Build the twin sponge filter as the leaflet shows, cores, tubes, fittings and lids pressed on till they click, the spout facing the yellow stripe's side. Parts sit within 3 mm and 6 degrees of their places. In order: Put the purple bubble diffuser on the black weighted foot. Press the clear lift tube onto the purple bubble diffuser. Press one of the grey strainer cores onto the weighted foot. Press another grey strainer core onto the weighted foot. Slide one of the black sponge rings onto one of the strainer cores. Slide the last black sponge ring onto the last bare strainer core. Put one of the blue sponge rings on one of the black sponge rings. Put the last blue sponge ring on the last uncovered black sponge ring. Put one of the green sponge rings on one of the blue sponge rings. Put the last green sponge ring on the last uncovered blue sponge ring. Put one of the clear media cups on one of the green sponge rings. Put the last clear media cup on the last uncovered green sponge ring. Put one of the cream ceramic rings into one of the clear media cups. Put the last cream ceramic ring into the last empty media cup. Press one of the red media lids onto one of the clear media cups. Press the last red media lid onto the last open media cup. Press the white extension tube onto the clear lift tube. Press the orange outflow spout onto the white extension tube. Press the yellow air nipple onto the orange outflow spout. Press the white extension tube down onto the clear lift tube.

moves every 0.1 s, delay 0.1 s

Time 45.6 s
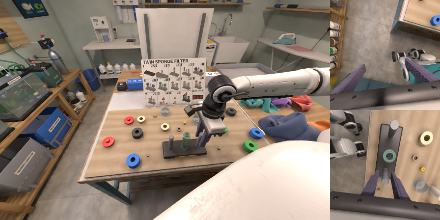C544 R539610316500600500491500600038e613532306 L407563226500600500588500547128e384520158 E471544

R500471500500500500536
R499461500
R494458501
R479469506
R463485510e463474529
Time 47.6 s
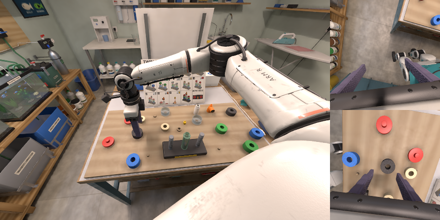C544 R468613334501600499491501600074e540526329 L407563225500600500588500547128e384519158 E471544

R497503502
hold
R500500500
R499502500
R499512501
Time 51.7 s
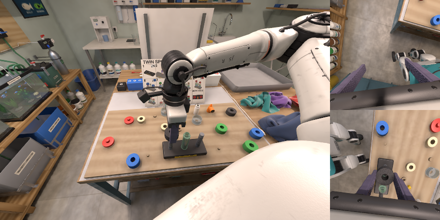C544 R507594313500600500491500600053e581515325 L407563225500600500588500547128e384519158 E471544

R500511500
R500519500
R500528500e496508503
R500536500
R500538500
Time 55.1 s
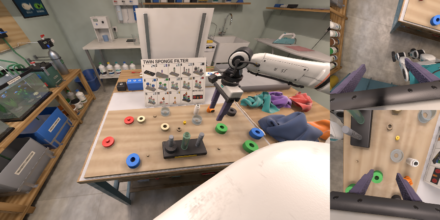C544 R566602350499600500490500600074e620535297 L407563226500600500588500547128e384519158 E471544

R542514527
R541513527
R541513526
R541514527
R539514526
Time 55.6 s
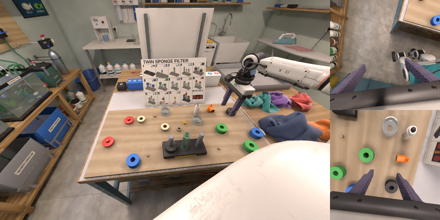C544 R590609364499600500491500600074e621536296 L407563226500600500588500547128e384519158 E471544

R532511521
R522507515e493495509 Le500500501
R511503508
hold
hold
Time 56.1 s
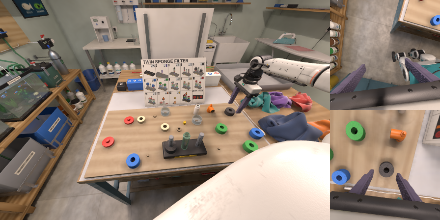C544 R605615374499600500491500600074e617535301 L407563225500600500588500547128e384520158 E471544

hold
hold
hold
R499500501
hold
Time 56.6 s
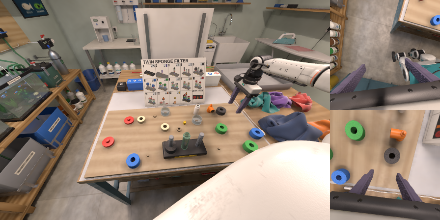C544 R605615374500600500491500600074e618535301 L407563225500600500588500547128e384520158 E471544

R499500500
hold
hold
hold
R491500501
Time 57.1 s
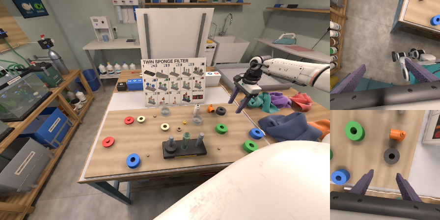C544 R605615374500600500491500600074e618535301 L407563225500600500588500547128e384520158 E471544

R481500502
R474500504
R471501504
R475500503
R483500502
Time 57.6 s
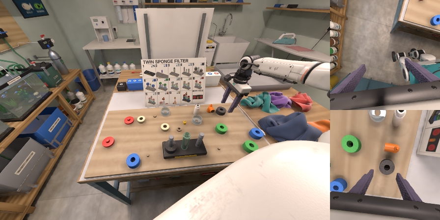C544 R594615376500600501491499600074e615534304 L407563225500600500588500547128e384520158 E471544

R491500501
hold
hold
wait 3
R501500500
hold
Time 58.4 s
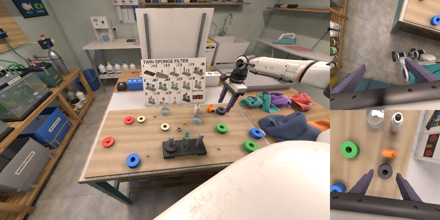C544 R589615376500600500491500600074e613533306 L407563225500600500588500547128e384520158 E471544

hold
hold
R500512500
R500522500
R500524500499500499500
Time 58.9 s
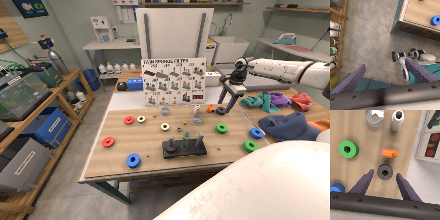C544 R590618376500600500491500600074e613533306 L407563226500600500588500547128e384520158 E471544

R500519501500500500460
R500511501500500500460
R500504500500500500460
R499501500500500500460
R500500500500500500460
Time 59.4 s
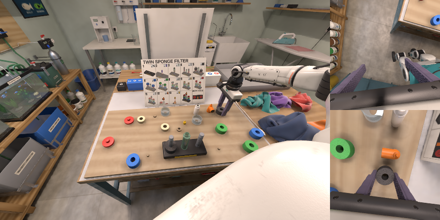C544 R590625376500600500491500600054e611535308 L407563225500600500588500547128e384520158 E471544

R500500500500500500490
R500500500500500500490
R500500500500500500490
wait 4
R500486500
R500472499
R499461498
R496457495500500500500
R486465483
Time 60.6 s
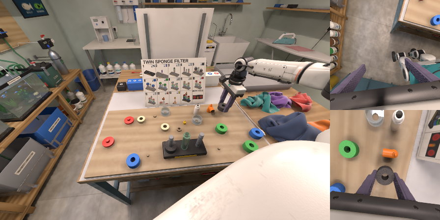C544 R590617376500600500491500600054e613533306 L407563225500600500588500547128e384520158 E471544

R476477471
R471485464
R469489462
R468490462
R468490462
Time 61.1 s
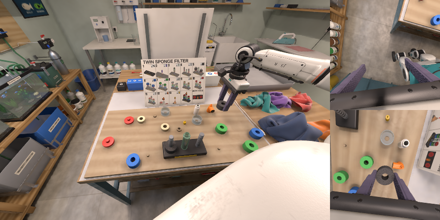C544 R579602363501600501491499600054e619534298 L407563225500600500588500547128e384520158 E471544

R469491461
R468491461
R468490461
R468490461
R468490461
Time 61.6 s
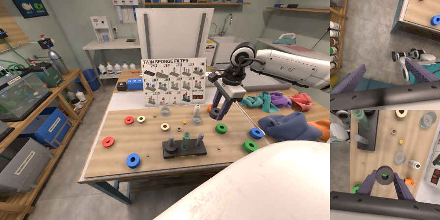C544 R560595340501600501491499600054e620535297 L407563225500600500588500547128e384520158 E471544

R468491461e492489511 Le500501500
R468491462e489486514
R470492465e487484515
R478503473
R487511485
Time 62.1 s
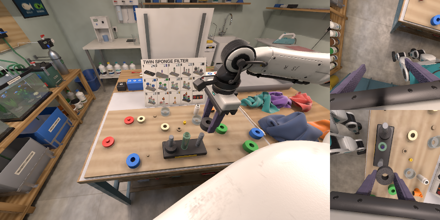C544 R544590322501600501491499600054e615529303 L407563225500600500588500547128e384519158 E471544

R495510493
hold
hold
hold
R499503500
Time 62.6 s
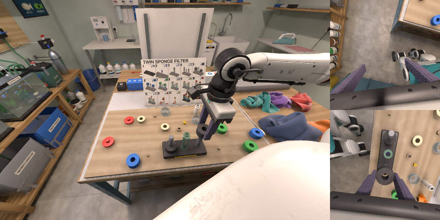C544 R539593316500600500491500600054e614528305 L407563225500600500588500547128e384520158 E471544

R499506500
R500508500
R500511500
R500520500
R500529500
